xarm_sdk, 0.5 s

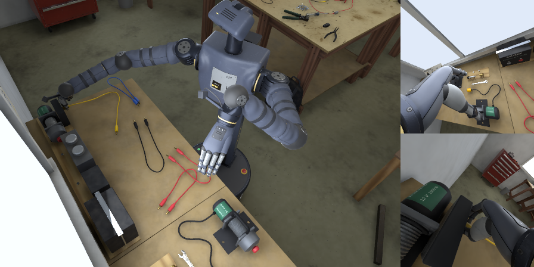R 460 -763 61, 5 -2 -100, -40 -91 0, 11, tips 15 34 124, 23 60 125, 6 60 124, -10 43 56, -22 42 51. L 586 171 461, 0 0 -100, -100 0 0, 96, tips 15 12 123, 21 -106 124, 4 -106 125, -13 -107 122, -28 -104 102. Base. Camera 1071 361 1248, -55 -27 -79, -49 87 5
right.set_servo_cartesian([460.0, -763.4, 60.9, 179.9, -2.9, -23.8])
right.set_gripper_position(94)
right.move_thumb(15.3, 34.2, 123.7)
right.move_index(23.2, 59.7, 124.6)
right.move_middle(6.3, 59.7, 123.8)
right.move_ring(-10.3, 42.7, 56.2)
right.move_little(-21.9, 41.7, 50.9)
left.set_servo_cartesian([586.1, 170.7, 461.4, 180.0, 0.0, -90.0])
left.set_gripper_position(850)
left.move_thumb(15.0, 12.0, 123.1)
left.move_index(21.1, -105.6, 124.2)
left.move_middle(4.0, -106.2, 125.3)
left.move_ring(-12.6, -106.9, 121.5)
left.move_little(-28.2, -104.4, 102.2)
base.move(0.0, 0.0, 0.0)

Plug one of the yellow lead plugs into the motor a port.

right.set_servo_cartesian([458.0, -761.9, 60.7, 180.0, -2.9, -23.9])
right.set_gripper_position(0)
right.move_thumb(23.6, 58.3, 113.6)
right.move_index(21.8, 50.9, 121.6)
right.move_middle(5.3, 48.5, 118.2)
right.move_ring(-10.7, 42.3, 55.8)
right.move_little(-21.5, 41.7, 50.9)
left.set_servo_cartesian([586.6, 170.3, 461.3, 180.0, 0.0, -90.0])
